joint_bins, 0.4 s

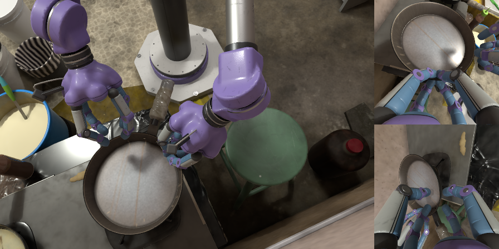R joints 2 -6 100 156 77 10, 645 -210 789, 60 5 -80, -67 57 -48, 49, tips 0 -34 179, 34 0 179, 0 34 179, -34 0 179. L joints 45 -14 31 50 -78 99, 723 -80 756, 12 -60 -79, -25 -79 56, 4, tips 0 9 178, 10 0 179, -1 -15 175, -12 -5 175. Camera 889 -21 1411, -33 -1 -94, 20 98 -8

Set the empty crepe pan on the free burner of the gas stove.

133 130 108 136 108 136 52 128 132 128 124 128 128 128 124 128 132 128 128 128 128 128 128 128 128 0 128 128 128 128 128 128 128 128 128 128 128 128
